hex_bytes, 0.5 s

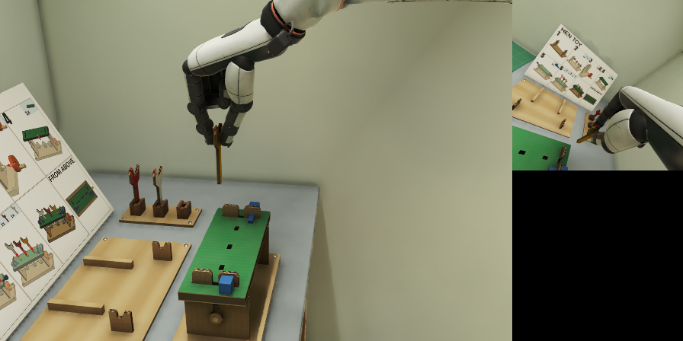R -61 298 803, -7 98 17, -91 -14 38, 0, tips 16 58 177, 24 79 178, 9 64 89, -14 61 80, -31 59 72. Base. Camera 534, 0 41 91, 100 1 0

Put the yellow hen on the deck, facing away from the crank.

9E95A57E6800800800FFF800800800800800800800800800800800800800800800800800800
